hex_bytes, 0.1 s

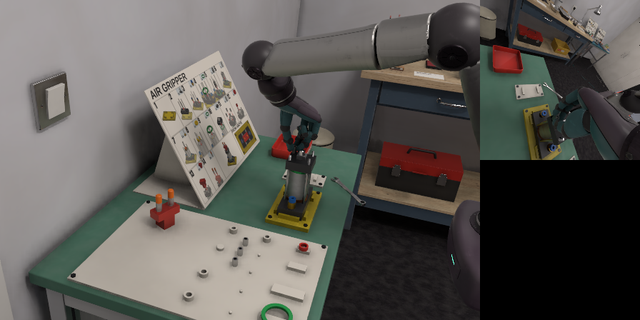R 152 437 943, 0 100 0, 90 0 44, 3, tips 15 38 124, 24 57 126, 6 55 125, -10 40 66, -21 39 59. Base. Camera 588, 3 46 89, 100 -6 0

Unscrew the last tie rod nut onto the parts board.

8058038037FD80170FFFF80480E7F8800800800800800800800800800800800800800800800
